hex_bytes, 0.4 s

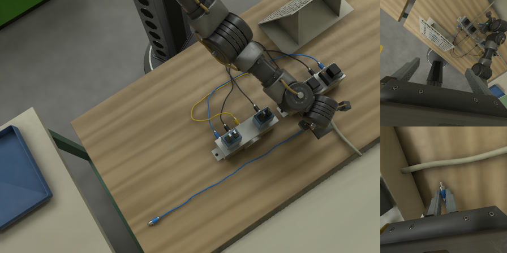R 297 1096 288, 14 99 9, 53 0 -85, 12. L 268 540 642, 0 100 0, -49 0 -87, 110. Base. Camera 1111, -8 96 26, 100 8 0

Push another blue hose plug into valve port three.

8308166EC7AE816820FFF800800800800800800000800800800
